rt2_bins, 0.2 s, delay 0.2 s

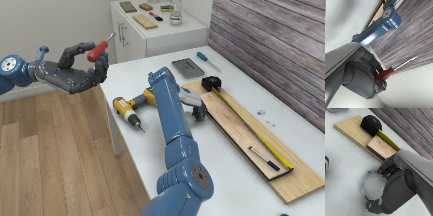R 990 -139 23, 0 0 -100, 73 -68 0, 91, tips 22 11 176, 30 123 178, 6 123 178, -17 119 173, -38 119 157. L 692 61 446, 15 -72 68, -14 67 73, 23, tips 22 -45 175, 29 -90 177, 5 -90 176, -17 -90 174, -40 -89 155. Camera 130 -368 787, 72 28 -63, 37 -93 0

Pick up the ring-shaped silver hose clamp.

0 127 128 138 128 128 128 114 128 129 129 128 128 128 128 128 128 128 126 128 128 126 128 128 128 128 128 128 128 240 128 128 128 128 128 128 128 128 128 128 128 128 128 128 128
